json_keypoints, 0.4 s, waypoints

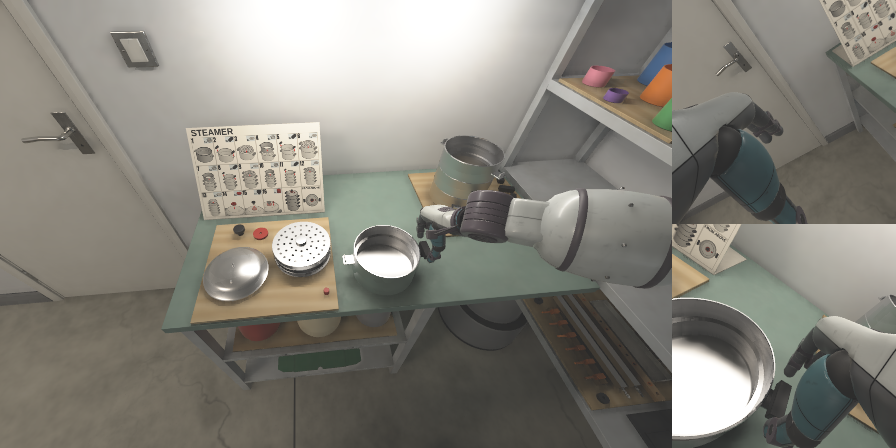R 613 -322 98, 0 0 -100, 100 -2 0, 41, tips 22 16 153, 22 100 155, 9 55 93. L 499 664 263, 0 0 -100, -100 0 0, 119, tips 21 14 152, 30 -130 154, 6 -130 154. Base. Head -8 47. Camera 185 -11 682, 67 -9 -73, -14 -99 0
{"right": {"points": [613.1, -322.3, 217.9, 582.4, -321.9, 98.0, 643.3, -323.0, 97.8], "thumb": [22.0, 15.9, 153.0], "index": [21.6, 99.8, 154.5], "middle": [8.6, 54.6, 92.9]}, "left": {"points": [498.8, 664.4, 382.8, 429.2, 664.4, 262.8, 568.2, 664.4, 262.7], "thumb": [21.4, 13.5, 151.9], "index": [29.9, -129.6, 153.6], "middle": [5.8, -130.1, 154.5]}, "base": [0.0, 0.0, 0.000], "head": [-0.139, 0.821]}

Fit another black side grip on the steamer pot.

{"right": {"points": [627.7, -347.8, 298.2, 596.2, -347.4, 178.3, 658.4, -348.5, 178.1], "thumb": [22.0, 14.9, 153.0], "index": [21.6, 100.8, 154.5], "middle": [8.6, 53.9, 92.2]}, "left": {"points": [498.5, 664.5, 383.0, 428.9, 664.4, 263.0, 567.9, 664.4, 262.9]}, "base": [0.0, 0.1, 0.000]}
